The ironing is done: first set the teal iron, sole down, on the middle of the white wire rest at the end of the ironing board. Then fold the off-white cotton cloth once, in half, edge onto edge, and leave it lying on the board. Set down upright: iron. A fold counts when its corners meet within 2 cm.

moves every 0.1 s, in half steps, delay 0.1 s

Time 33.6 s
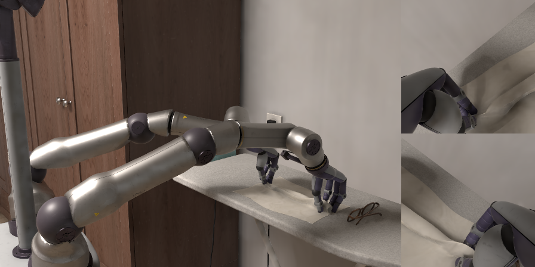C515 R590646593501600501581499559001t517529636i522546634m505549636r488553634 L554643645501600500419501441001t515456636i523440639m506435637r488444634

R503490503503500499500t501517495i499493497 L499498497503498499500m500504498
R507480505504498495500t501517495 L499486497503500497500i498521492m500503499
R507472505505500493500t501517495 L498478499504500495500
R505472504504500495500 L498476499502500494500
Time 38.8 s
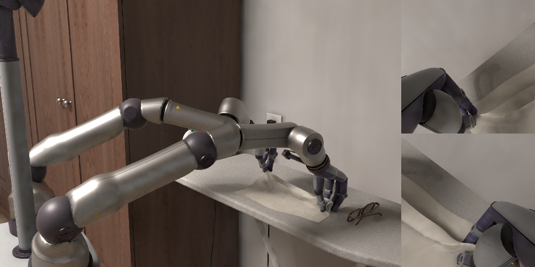C515 R591646593500600500581500559000t517536637i522552637m505551636r488553634 L553632644509599507420511441000t515455635i523441639m505438635r488444634

Rm500496498
hold
L498506499497500501500
L494516498495500507500
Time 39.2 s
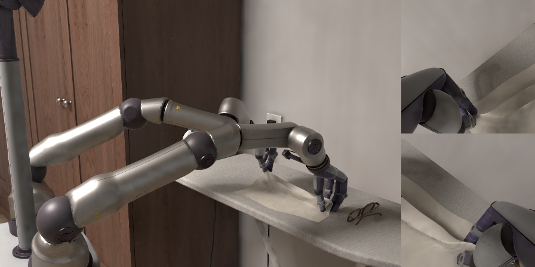C515 R591646593500600500581500559000t517536637i522552637m505551637r488553634 L553632644508599506420511441000t515455635i523441639m506438635r488444634

L491522496493500510500
L492522494491500511500
L493514495494500508500t503483493i499518493r500499500
L497510497t502495498i500506497m500496501r499493500
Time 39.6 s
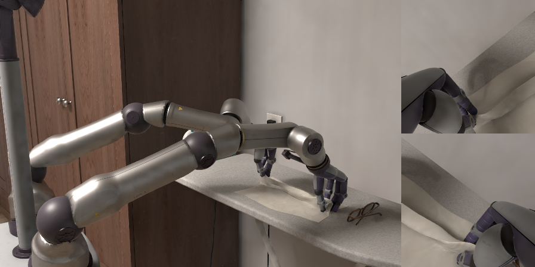C515 R591646593500600500581500559000t517536637i522552637m505551637r488553634 L551637643501600501419501441000t515455635i523441639m505438635r488444634

Lt502509501i501492500m500492502r499486501
Lt501514501i501488499m500491502r499490499
Lt501515501i501486499r499493499
Lt500507501i501493499r500495499
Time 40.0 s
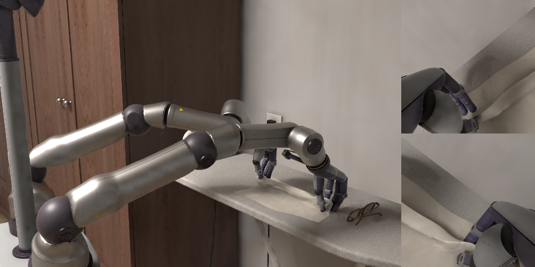C515 R591646593500600500581500559000t517536637i522552637m505551637r488553634 L551637643501600501419501441021t516467636i524430639m505429638r487431634

Li500499499
hold
Lt500504500i500497500m500496500r500495500
L500504500t500504500
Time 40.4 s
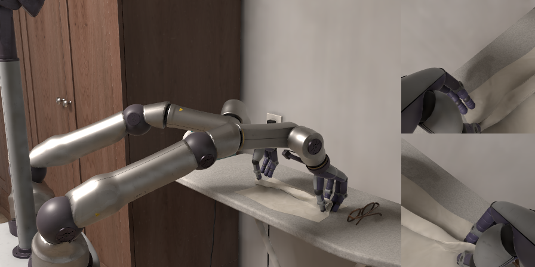C515 R591646593500600500581500559000t517536637i522552637m506551637r488553634 L551637643501600501419501441026t517470637i524428638m506427638r486427634

L498508499t500504500i500496500m500496500r500496500
L498512499t500505500i500495500m500495500r500495500
L497514497
L497516497t500507500i501493500m500494500r499494500
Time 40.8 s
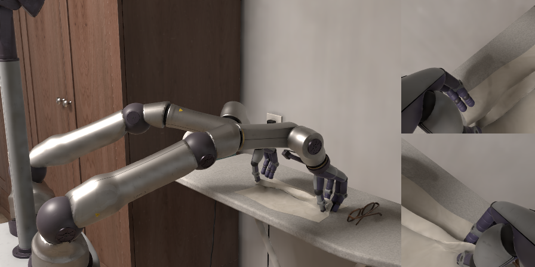C515 R591646593500600500581500559000t517536637i522552637m505551637r488553634 L551639643501600501419501441036t516475637i525422638m506422638r486421634

L498516499t500503500i500497500m500497500r500497500
L498518499t500504500i500496500m500496500r500496500
L499512497498502499500
L498506499
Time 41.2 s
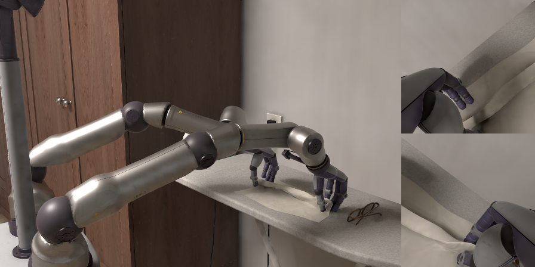C515 R591646593500600500581500559000t517536637i522552637m506551637r488553634 L550642642501600501419501441048t516481637i525417638m506416638r485415634

hold
hold
hold
L500502500
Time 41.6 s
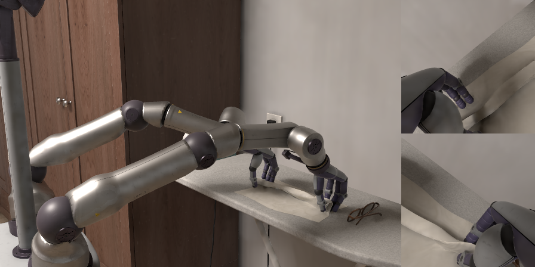C515 R591646593500600500581500559000t517536637i522552637m506551637r488553634 L550643642501600500419501442049t516481637i525416638m505415638r485415634

L500508500
L500512500
L500510500
L500506500
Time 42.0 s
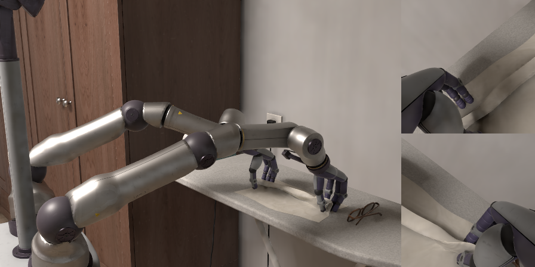C515 R591646593500600500581500559000t517536637i522552637m505551637r488553634 L550644642501600500419501442049t516481637i525416638m506415638r485415634

hold
hold
L500508500t500501500
hold
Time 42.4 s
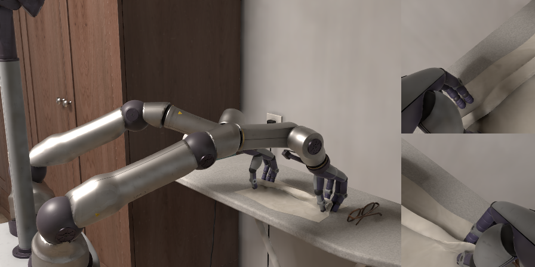C515 R591646593500600500581500559000t517536637i522552637m505551637r488553634 L550644642501600500419501442049t516481637i525416638m506415638r485415634

Lt501501500
hold
Lt501502500
hold
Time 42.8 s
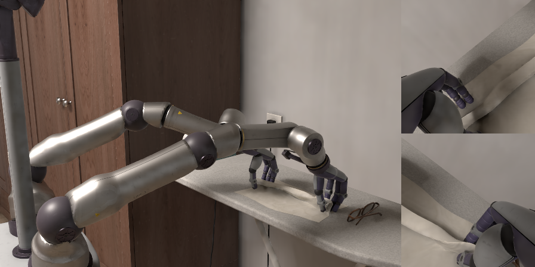C515 R591646593500600500581500559000t517536637i522552637m506551637r488553634 L550644642501600500419501442049t516481637i525416638m506415638r485415634

Lt500496500i499505500m500505500r500505500
L500506500
Lt500496500i499506500m500505500r500505500
Lt500496500i499506500m500505500r500505500
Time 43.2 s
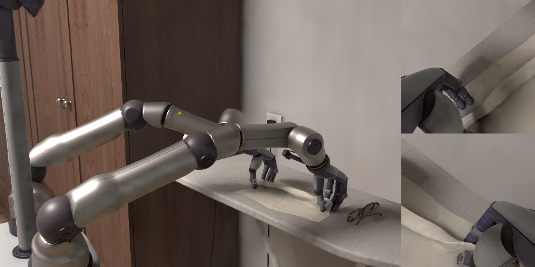C515 R591646593500600500581500559000t517536637i522552637m506551637r488553634 L550644642501600500419501442044t516480637i525420638m505418638r486419634

Lt500496500i499506500m500505500r500505500
Lt500495500i499506500m500505500r500505500
Lt500495500i499506500m500505500r500505500
Lt500494500i499506500m500505500r500505500
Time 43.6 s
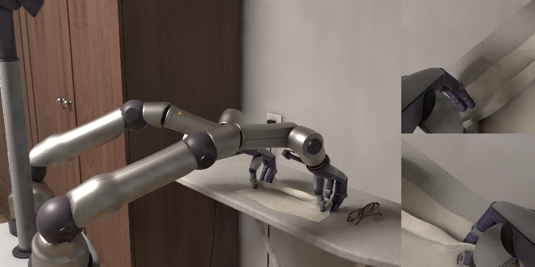C515 R591646593500600500581500559000t517536637i522552637m506551637r488553634 L550644642501600500419501442035t516478637i524428638m506424638r486426634

Lt500494500i499507500m500505500r500505500
Lt500493500i499507500m500505500r500505500
Lt500493500i499508499m500505500r500505500
Lt500493500i499509499m500505500r500505500
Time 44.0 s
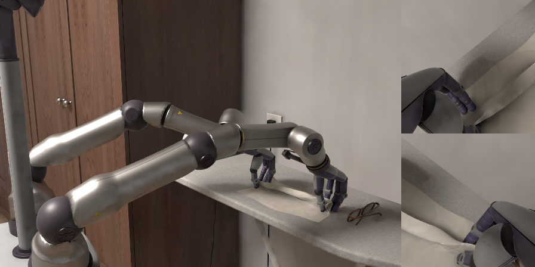C515 R591646593500600500581500559000t517536637i522552637m506551637r488553634 L550644642502600500419501442022t516471637i524434639m505430638r487433634

Lt500493500i499509499m500505500r500505500
Lt500492499i499507499m500505500r500505500
Lt500497499i499508499m500505500r500505500
L502506501i499506499m500505500r500505500
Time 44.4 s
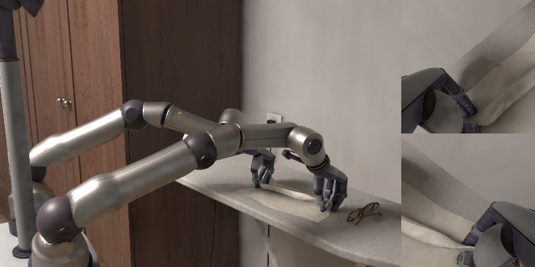C515 R591646593500600500581500559000t517536637i522552637m506551637r488553634 L550644642501600500419501442014t516469638i523440639m506437638r487439634

Li500503499m500505500r500505500
Li500502499m500506500r500505500
Lm500506500r500505500
L498508499m500506499
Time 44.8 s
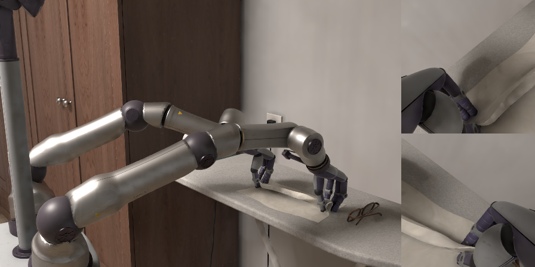C515 R591646593500600500581500559000t517536637i522552637m505551637r488553634 L550644642501600500419501442012t516470637i523442639m505442639r488445634

Lt501491498i500506498m500502498
L498508499t502484496i499509497m500504497r500501500
Lt502478494i499513495m500506496
Lt502478494i499513495
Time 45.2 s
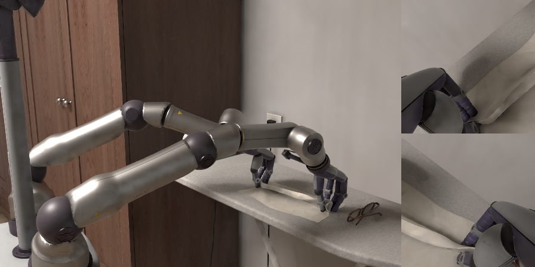C515 R591646593500600500581500559000t517536637i522552637m505551637r488553634 L550644642501600500419501442007t517467637i523444638m505443637r488447634

hold
Lt502479494i499513495m500505498
L500508500i499514495
Lm500506498
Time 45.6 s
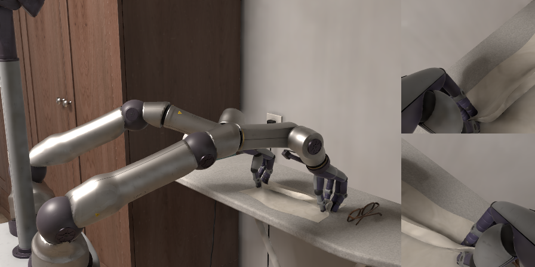C515 R591646593500600500581500559000t517536637i522552637m505551637r488553634 L550643642501600500419501442006t517466637i523444639m506444637r488446634

Lt501479493i499515494
Lt501478493
Rt502524491i499487494m500495497 Lt502474491i499516493m500507496
Rt502525491m500494497 Lt502473491i499517493
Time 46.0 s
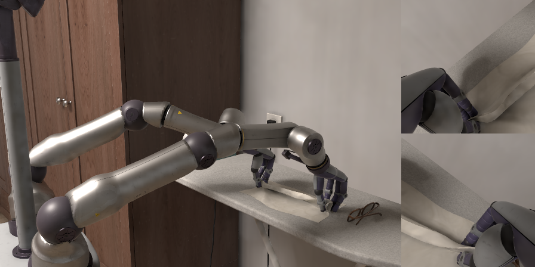C515 R591646593500600500581500559000t517537637i522552637m506551637r488553634 L550643642502600500419501442005t517466637i523445638m506445638r488447634

R500498500503500499500 L500502500503498499500
R500486500503500497500i499486494 L504490502503498497500m500507497
R500472500505500493500 L505478504503500497500m500507497
R500466500505500493500 L507470505504500495500t502476491
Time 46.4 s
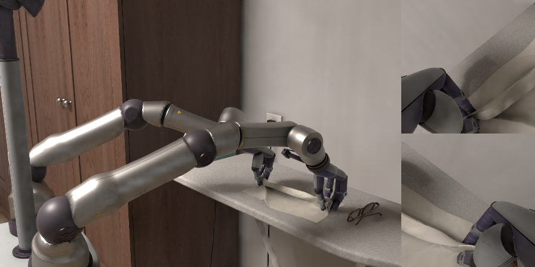C515 R591643594502600502581497559000t517537637i522552637m505551637r488553634 L551641643503600502419504441000t518463637i523446638m506446637r488447634

R498466499505500493500t502525491 L506466502505500493500m500507497
R498472499505500493500 L506472502504500495500t502475491
R498478499 L504478502503500497500
hold
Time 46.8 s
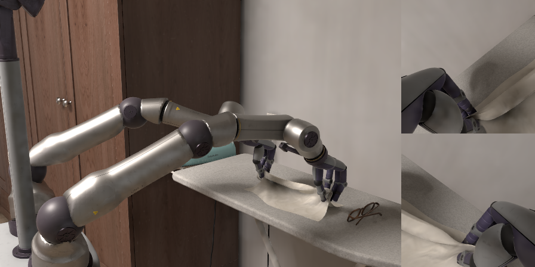C515 R591637593507600505581492559000t517537637i522552637m505551637r488553634 L552635643507600505419508441000t518463637i523446638m505447638r488447634

hold
hold
hold
R510478507505500493500 L508478508504500495500
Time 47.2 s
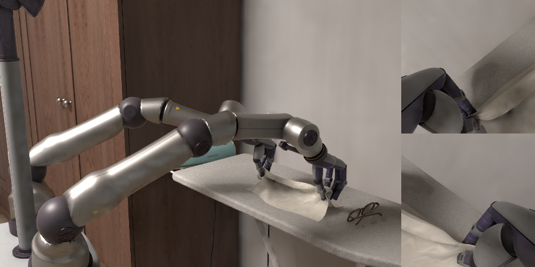C515 R591637594506600505581492559000t517537637i522552637m506551637r488553634 L552634643507600506420509441000t518463637i523446638m505447638r488447634

R519456512507500488500 L518456514507500488500
R523438517511500485500 L526440520512500483500
R528432521512500481500 L530434522512500483500
R522440518511500485500 L525442517511500485500
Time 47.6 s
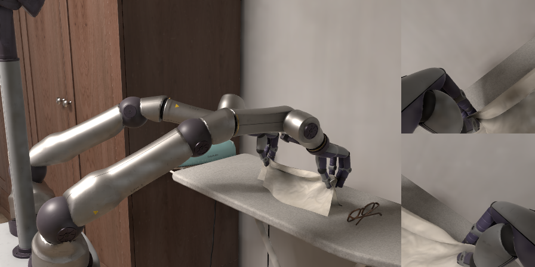C515 R596625597517598513579479557000t517537637i522552637m505551637r488553634 L557623648517598513421521442000t518463637i523446638m506447638r488447634

R518456514507500488500 L520456515507500488500
R510478507 L512480507
hold
L500500500501500498500
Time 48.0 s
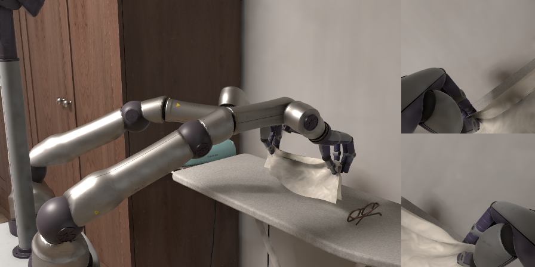C515 R599619599522596516578473557000t517537637i522552637m505551637r488553634 L560617650522596516422527443000t518463637i523446638m505446638r488447634

L500500500
hold
hold
hold
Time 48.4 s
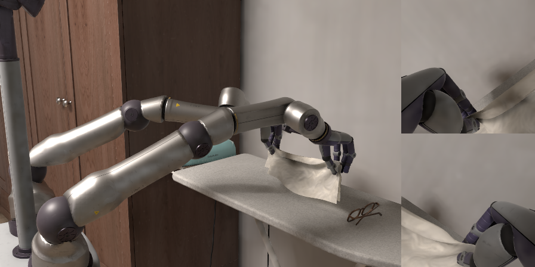C515 R599619599522596516578473557000t517537637i522552637m506551637r488553634 L560617650523596516423528443000t518463637i523446638m506446638r488447634

hold
hold
hold
hold
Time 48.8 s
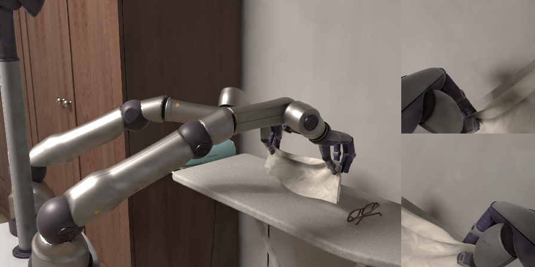C515 R599619599522596516578473557000t517537637i522552637m505551637r488553634 L560617650523596516423528443000t518463637i523446638m505446638r488447634

hold
hold
hold
hold
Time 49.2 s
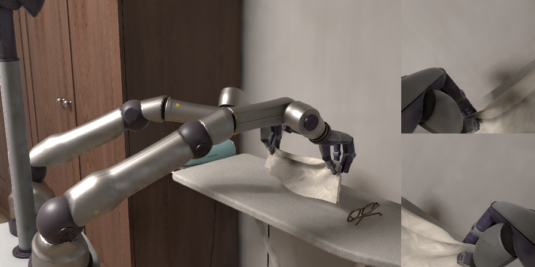C515 R599619599522596516578473557000t517537637i522552637m506551637r488553634 L560617650523596516423528443000t518463637i523446638m505446638r488447634

hold
hold
hold
R511508516508500491500 L510508517508500492500
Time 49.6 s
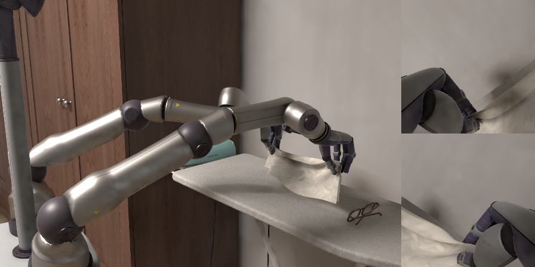C515 R599619599522596516578473557000t517537637i522552637m506551637r488553634 L560617650523596516423528443000t518463637i523446638m506446638r488447634

R517516531514500482500 L517516531513500486500
R510524528512500483500 L512524527511500485500
R497524516509500489500 L499526513507502488500
R481518494502500501500 L480522491502502496500
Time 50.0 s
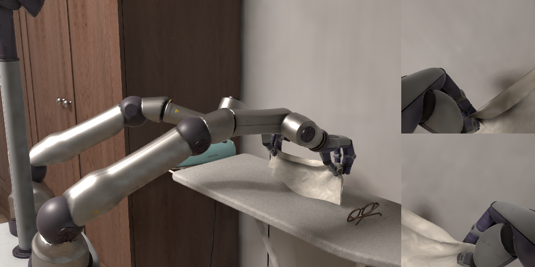C515 R601623605533592524574460554000t517537637i522552637m506551637r488553634 L563621655532592524426540446000t518463637i523446638m506446638r488447634

R466510477494500508500 L465514476496500505500
R461510465491500511500 L459510465494500508500
R463518464490500513500 L459516463493500510500
R468524462490500513500 L467524462494500508500
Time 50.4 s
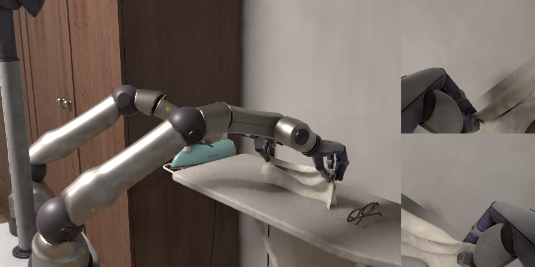C515 R593626598526595519577468556000t517537637i522552637m506551637r488553634 L555624648528594521424535445000t518463637i523446638m506446638r488447634

R469532460493500512500 L469530460495500507500
R471534461493500512500 L469534460496500505500
R471536461493500512500 L469534460496500505500
R471534466492500509500 L470534463498500506500
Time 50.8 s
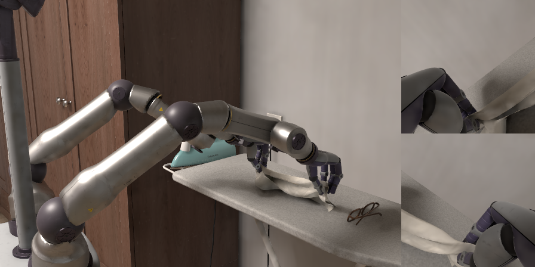C515 R586634590517598513579478557000t517537637i522552637m505551637r488553634 L548631640524595518423530444000t518463637i523446638m505446638r488447634

R472532468492500509500 L469534467498500506500
R470532469493500510500 L468534469496500505500
R469534467493500510500 L466532468496500505500
R469526471494500508500 L467524470
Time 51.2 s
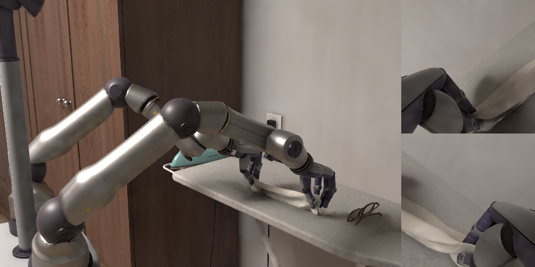C515 R580641582511599508580487558000t517537637i522552637m505551637r488553634 L541638632521596516422527443000t518463637i523446638m506446638r488447634

R470520474494500508500 L468520473498500504500
R473512477 L471514476498500504500
R474512480496500505500 L474510480498500504500
R484506487 L483506488
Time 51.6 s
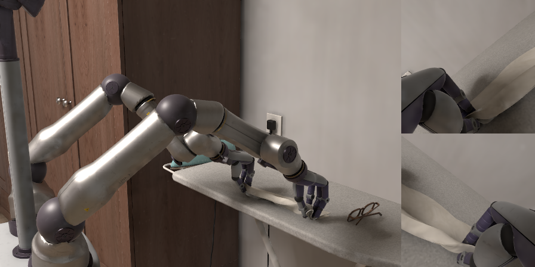C515 R574644578507600505581491558000t517537637i522552637m506551637r488553634 L535641628520597515422525443000t518463637i523446638m505446638r488447634

hold
R500502500
hold
hold
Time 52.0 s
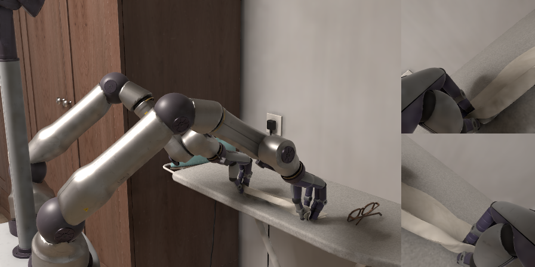C515 R573644576506600504581493558000t517537637i522552637m506551637r488553634 L534642627520597515422525443000t518463637i523446638m506446638r488447634

hold
R500498500 L500502500
R500496500 L500500500
R500496500t502518494i499493497m500500499r500504500 Lt501482494i499509496m500502498r500496500
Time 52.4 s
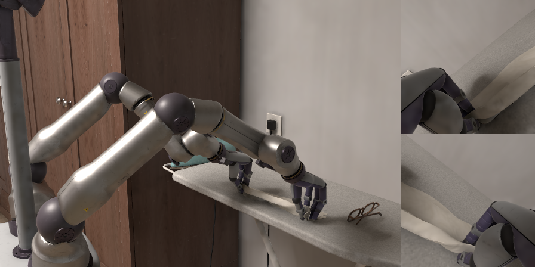C515 R573644576506600504581493559000t517537637i522552637m505551637r488553634 L534641627519597515422524443000t518463637i523446638m505446638r488447634

Rt500506498i501506500m500510500r499511501 Lt500493498i500496499m500492499r499490500
Rt500498500i501514501m500517502r499514500 Lt499502500i501487500m500487500r499487500
Rt500495500i501515500m500514500r499509500 L500500500t499504500i501486500m500488500r499492499
Ri501511500m500508500r499506499 Lt499506501i501489500m500492501r499493500
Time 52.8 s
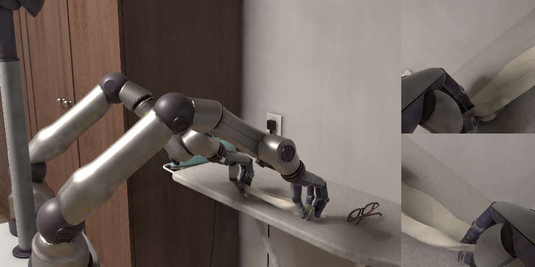C515 R573644576506600504581493559012t517537636i524565638m505566638r487566634 L534642627519597515421524443012t517463636i524435638m505434637r487435634

Ri500504500 Lt499503501i500496500
Lt500501500m500499500
R498498499t500498500i500502500m500503500r500504500 L500498500t500502500i500499500m500498500r500497500
R493492495t500498500 L493492495m500497500r500497500
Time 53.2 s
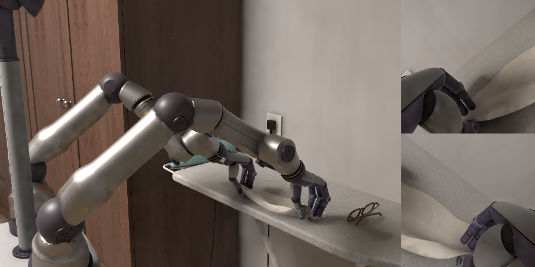C515 R573643576506600504581493558019t517534636i524570638m506570638r487570633 L534641627519597515421524443019t516467637i524430638m505431638r487430634

R487484490t500497500i500502500m500503500 L485484489t500502500i500498500
R481478488t500496500i500503500m500503500r500503500 L482478486t500504500i500497500m500496500r500496500
R480476485 L481474488t500502500i500498500m500498500r500498500
R481466479t500497500i500503500m500503500r500503500 L474466489t500503500i500497500m500497500r500497500
